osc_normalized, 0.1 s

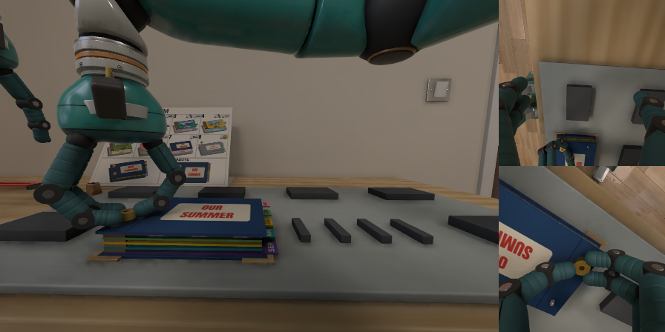R 377 142 38, 0 0 -100, -59 81 0, 7, tips 0 -15 130, 12 11 130, -12 8 129. L 416 360 143, -1 0 -100, 100 1 -1, 124, tips 0 71 146, 12 -70 147, -12 -70 146. Base. Head 1 6. Camera 187 2 119, 99 2 -10, 2 -100 0

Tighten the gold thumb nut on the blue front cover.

[0.003, -0.004, 0.001, -0.001, 0.000, -0.327, 1.00, 0.000, 0.000, 0.000, 0.000, 0.000, 0.000, 0.000, 0.000, 0.000, 0.000, 0.000, 0.000, 0.000, 0.000, 0.000, -0.96, 0.000, 0.000, 0.000, 0.000, 0.000, 0.000, 0.000, 0.000, 0.000, 0.000, 0.000, 0.000, 0.000, 0.000]
